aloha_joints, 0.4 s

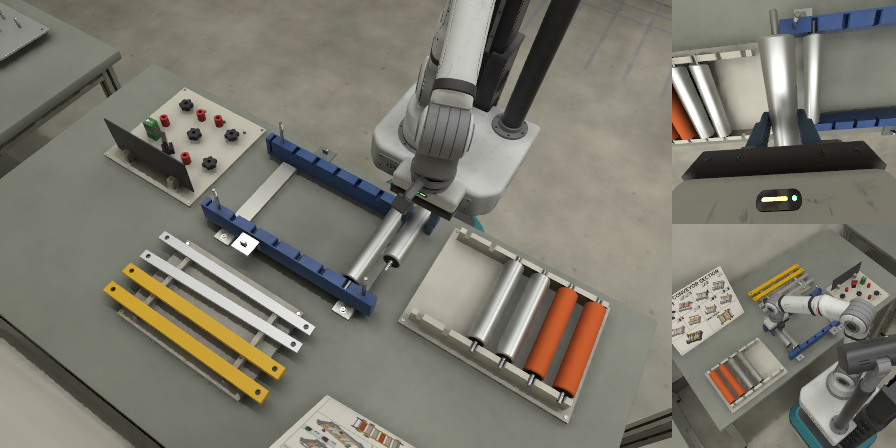R joints -20 2 121 0 57 19, 421 133 995, 1 1 -100, 2 -100 -1, 37. Torso joints 416. Base. Camera 910 269 1722, -46 -29 -84, -56 83 2
[-0.350, 0.031, 2.105, 0.003, 0.996, 0.332, 0.34, 0.416, 0.000, 0.000, 0.000]

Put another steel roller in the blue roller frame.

[-0.105, 0.057, 2.179, -0.004, 0.898, 0.092, 0.25, 0.416, 0.000, 0.000, 0.000]
